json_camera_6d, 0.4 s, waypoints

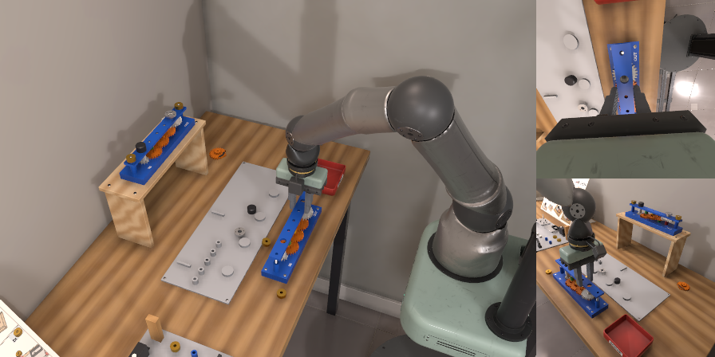R 78 66 1326, 1 73 68, 92 26 -29, 27. Camera 1025, -2 -74 -67
{"arm": {"position": [0.078, 0.066, 1.326], "rotation": [0.386, -0.629, 0.675, 0.923, 0.256, -0.289], "gripper": 0.027}}

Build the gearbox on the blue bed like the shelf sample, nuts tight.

{"arm": {"position": [0.078, 0.069, 1.328], "rotation": [0.386, -0.626, 0.678, 0.922, 0.247, -0.296], "gripper": 0.000}}
